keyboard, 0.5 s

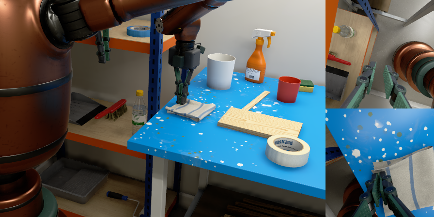R 90 499 1217, 1 100 0, 85 -1 -53, 3. L -196 387 1319, 6 100 4, -35 5 -94, 20. Camera 522, 2 41 91, 100 -5 0

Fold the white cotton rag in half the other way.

R> a19 r27 s17 k1 l1 z9
